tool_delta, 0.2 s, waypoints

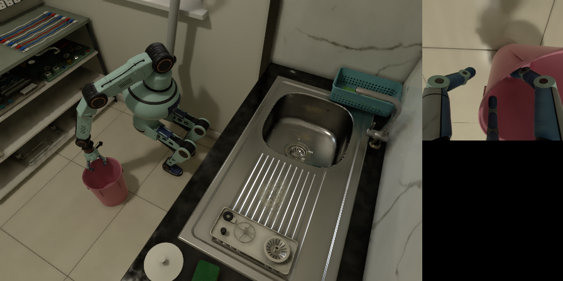R -753 1477 1036, 0 100 0, 56 0 -83, 69, tips 0 -43 147, 37 21 146, -37 22 146. Base. Camera 1714, -1 77 64, 100 1 0

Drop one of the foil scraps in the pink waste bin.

R500500472501500499499t500500499i501501500m500500500 B500500500
